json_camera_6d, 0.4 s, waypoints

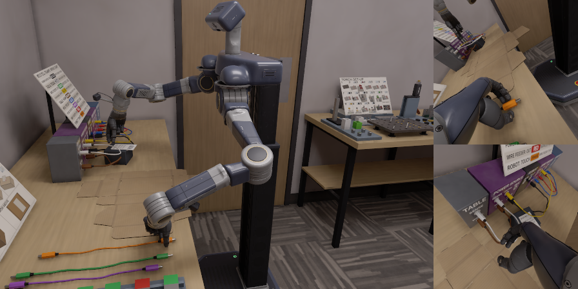R -465 -20 1428, -2 100 -5, -50 3 86, 24, tips 14 27 125, 24 66 125, 7 66 125, -10 40 66, -21 39 60. L -167 306 1039, 3 90 43, 31 40 -86, 24, tips 15 -28 124, 24 -67 125, 6 -66 125, -10 -41 66, -21 -40 59. Base. Camera 667, 2 -94 -35
{"right": {"position": [-0.465, -0.020, 1.428], "rotation": [-0.863, -0.041, -0.503, -0.504, 0.035, 0.863], "gripper": 0.024, "thumb": [0.014, 0.027, 0.125], "index": [0.024, 0.066, 0.125], "middle": [0.007, 0.066, 0.125], "ring": [-0.010, 0.040, 0.066], "little": [-0.021, 0.039, 0.060]}, "left": {"position": [-0.167, 0.306, 1.039], "rotation": [0.949, -0.160, 0.270, 0.313, 0.402, -0.861], "gripper": 0.024, "thumb": [0.015, -0.028, 0.124], "index": [0.024, -0.067, 0.125], "middle": [0.006, -0.066, 0.125], "ring": [-0.010, -0.041, 0.066], "little": [-0.021, -0.040, 0.059]}, "base": [0.000, 0.000, 0.000]}

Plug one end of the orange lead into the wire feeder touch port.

{"right": {"position": [-0.464, -0.020, 1.427], "rotation": [-0.863, -0.037, -0.504, -0.505, 0.034, 0.862], "gripper": 0.024, "thumb": [0.014, 0.026, 0.125], "index": [0.025, 0.066, 0.125], "middle": [0.007, 0.067, 0.125], "ring": [-0.010, 0.041, 0.066], "little": [-0.021, 0.039, 0.060]}, "left": {"position": [-0.167, 0.309, 1.041], "rotation": [0.950, -0.152, 0.273, 0.312, 0.402, -0.861], "gripper": 0.016, "thumb": [0.015, -0.031, 0.124], "index": [0.024, -0.061, 0.125], "middle": [0.006, -0.062, 0.125], "ring": [-0.010, -0.041, 0.066], "little": [-0.022, -0.040, 0.059]}, "base": [0.000, 0.000, 0.000]}
